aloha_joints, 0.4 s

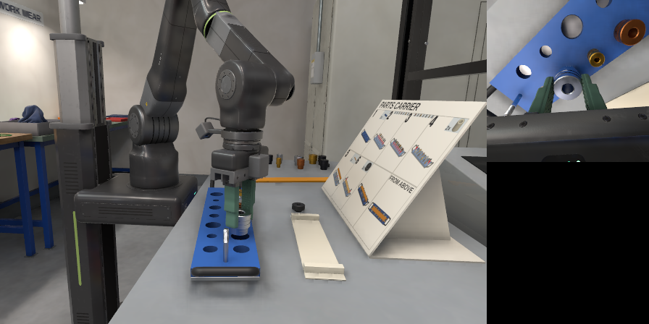R joints 48 40 86 0 54 -18, 348 -415 58, -1 0 -100, 49 87 0, 37. Torso joints 416. Base. Camera 380 -954 264, -5 98 -20, 100 6 2
[0.832, 0.703, 1.504, -0.006, 0.936, -0.312, 0.34, 0.416, 0.000, 0.000, 0.000]

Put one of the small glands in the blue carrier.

[0.838, 0.688, 1.539, 0.012, 0.857, -0.330, 0.25, 0.416, 0.000, 0.000, 0.000]
